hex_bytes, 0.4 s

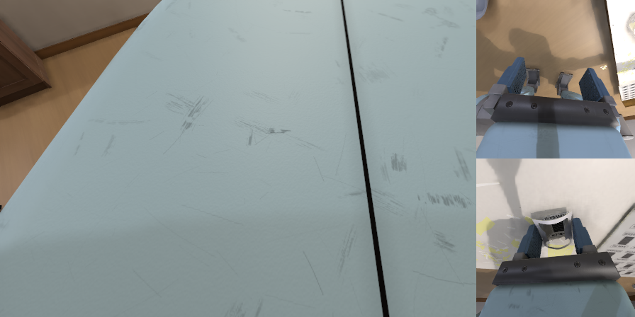R -122 928 690, -1 100 0, 58 0 81, 54. L -371 595 -23, 0 100 0, 17 0 99, 94. Camera 1054, 0 89 45, 100 0 0

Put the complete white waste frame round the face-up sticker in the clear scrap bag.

8208007368008008006C2800801800800800800000
